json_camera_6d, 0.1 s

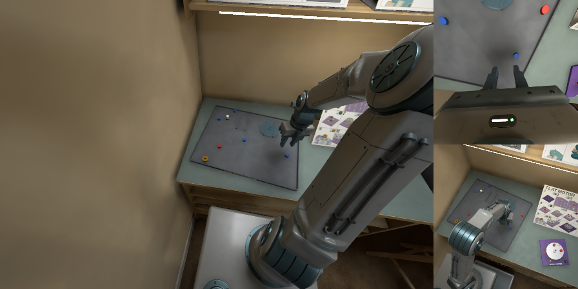R 306 -3 710, 0 60 80, 100 -6 4, 34. Base. Camera 682, 0 -60 -80
{"arm": {"position": [0.306, -0.003, 0.710], "rotation": [-0.070, -0.800, 0.596, 0.998, -0.057, 0.040], "gripper": 0.034}, "base": [0.000, 0.000, 0.000]}

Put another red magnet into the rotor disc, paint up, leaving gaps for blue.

{"arm": {"position": [0.242, -0.014, 0.718], "rotation": [-0.160, -0.792, 0.589, 0.987, -0.128, 0.096], "gripper": 0.034}, "base": [0.000, 0.000, 0.000]}
